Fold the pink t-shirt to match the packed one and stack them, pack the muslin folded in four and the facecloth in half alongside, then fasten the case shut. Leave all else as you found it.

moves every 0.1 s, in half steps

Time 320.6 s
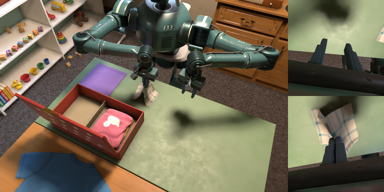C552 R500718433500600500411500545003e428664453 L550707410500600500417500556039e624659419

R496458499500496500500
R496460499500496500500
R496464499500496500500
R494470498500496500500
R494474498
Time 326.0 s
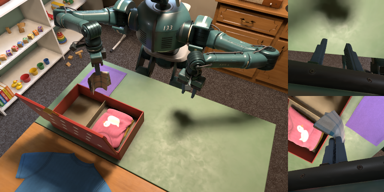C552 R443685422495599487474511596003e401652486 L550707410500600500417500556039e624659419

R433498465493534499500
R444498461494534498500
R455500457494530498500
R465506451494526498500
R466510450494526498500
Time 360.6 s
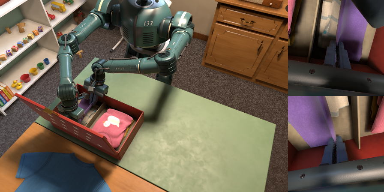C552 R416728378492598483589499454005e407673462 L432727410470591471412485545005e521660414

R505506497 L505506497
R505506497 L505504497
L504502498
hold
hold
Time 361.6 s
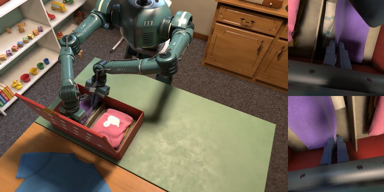C552 R418729377492598482589499454007e408674461 L434728409471591470412486545006e522660414

R504502498500500500508 L504500498500500500509
R504500498 L504500498
R504500498500500500506 L504500498500500500506
R504500498 L504500498500500497500
R505500497500500500503 L505500497500500497503
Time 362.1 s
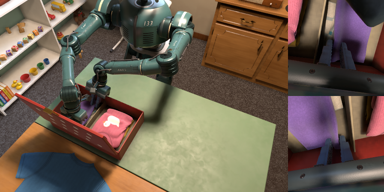C552 R419729377492598482589499454020e409674460 L435728409472591470412487545021e522660413

hold
R504498498 L504498498498500499500
R503496500
R503494500 L501494498
R500488500 L500488500
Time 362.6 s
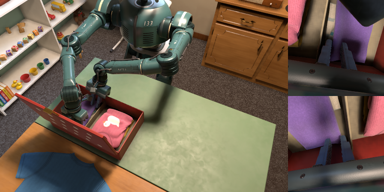C552 R419728376492598483589499454020e410674460 L436727408472591469411488545021e523660413

R500480500 L502480501e500482503
R499472502 L502472504
R500468503 L502468504
R502468501 L503468505
R500466500 L503466505
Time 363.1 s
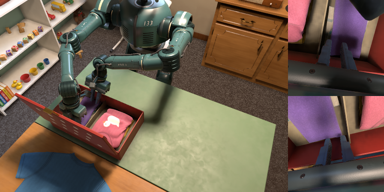C552 R419720377492598482589499454020e410670460 L436719409472591469412488545021e524655414

R502468501 L502466507
R500468503 L502468507
R500466503499500502500 L505468509
R501466506 L506468512
R502466507 L506464515
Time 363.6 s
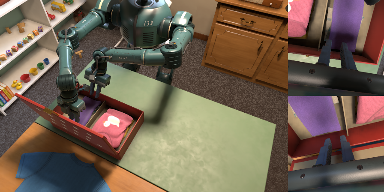C552 R420711378492598482589499454020e409665461 L437710412472591469412488545021e525651414

R502464507 L506464515e505474507
R502462507497500500500 L507462516
R502464507 L508466519
R500478503 L506478512
hold
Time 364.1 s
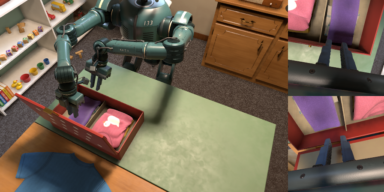C552 R420703379492598480589498454020e408661462 L439702416472591469411488545021e527645416

R500500500
hold
hold
R500498503500502500500 L503498503501500498500
R499496504498504499503 L507496503
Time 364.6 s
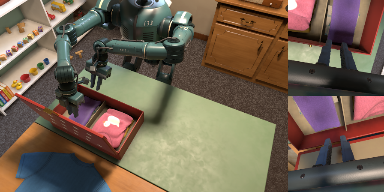C552 R420703379492598481588498453020e407661462 L440702416473591470411489545021e527645416

R498494506497504500500 L512496504
R501494506497506500500 L513496503501500498500
R501494506497506500500 L513496503
R498492506498506499500 L513496503501500498500
R498492506497506497500 L515496504
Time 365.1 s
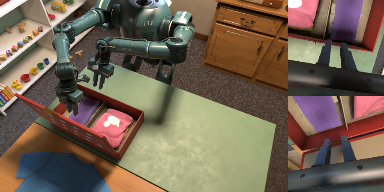C552 R420701381491597478586496449023e405660464 L443701417474592471411489545021e530645415

R498492506496508499503 L516494505501500498500
R498492509496508499500 L516494505503500497500
R499490507496508499500 L519496505
R498490506496508499500 L520496503501502498500
R498488509496510499500 L522494505503502497500
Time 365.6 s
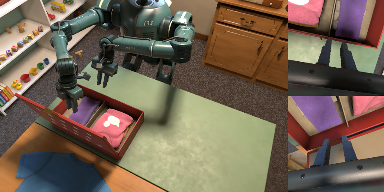C552 R419699383490596475581493442026e401659466 L448699418475593472412490545021e534644415

R498486509496512499500 L523494506
R497486507496512499503 L526492506503500497500
R497486507494512498500 L527492504
R497484507494512498500 L529494505503500497500
R497482507494514498500 L531494507503500497500e524490502
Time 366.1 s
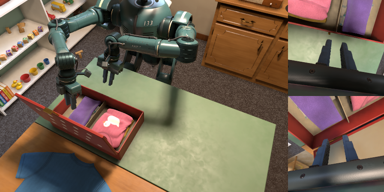C552 R418695385489595471574489434029e398657469 L455698420477594474411491545021e539643414

R497480507494514498503 L532494505503500497500
R497478507493514499500 L536494506504500495500
R495478506493516499500 L537494504504500495500
R493478505491518498500 L540496504505500497500
R495476503493518497506 L540496504505502497500
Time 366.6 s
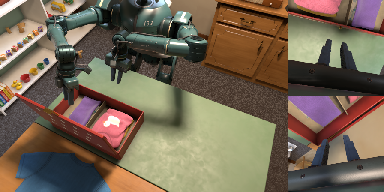C552 R417689387485593466563482424037e395655472 L465696421480595478411492545021e548642414

R495472503489522494500 L543496504504502495500
R493470502485526493505 L547498502502504494500
R492468501483528492500 L550498502504506495500
R493466497483528489505 L552498503505506494500
R493464497483530489500 L556500501505504494500e546500506
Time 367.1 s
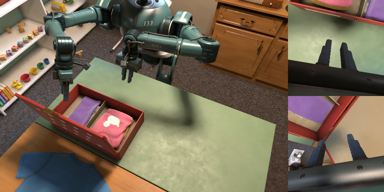C552 R415680387484589457541467415048e393652475 L479695422484597482413495549021e559643414

R491462495482530491504 L556500501503504493500
R491462492482530491500 L557498499503506493500
R489464491480530489505 L555498498505506494500
R488466490480530489500 L554500497505506494500
R490466490482530491504 L552500496505506494500
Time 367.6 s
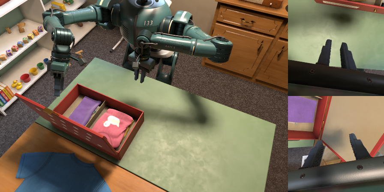C552 R413670385478582448512449415061e392649477 L494695422488598486416497554021e572645416

R490470487483530489500 L548500495505506494500
R490474484483526489504 L545500492502504494500
R486476479485524490500 L540500491502506494500
R483476473486522492503 L537500492503506497500
R481478467486520492500 L536500490503506497500
